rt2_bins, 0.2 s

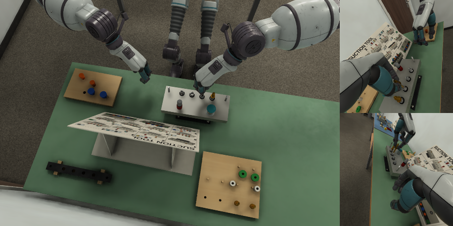R 576 -148 899, 0 0 -100, 53 85 0, 32, tips 21 32 153, 34 84 155, 9 85 154. L 625 128 948, 5 -3 -100, -71 71 -5, 0, tips 22 -44 153, 24 -71 155, 9 -56 78. Base. Camera 1052 104 1772, -35 -10 -93, -19 98 -3

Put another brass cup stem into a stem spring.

0 128 128 128 128 128 128 186 128 128 128 128 128 128 128 128 128 128 128 126 128 128 128 255 128 128 128 128 128 128 128 128 128 128 128 128
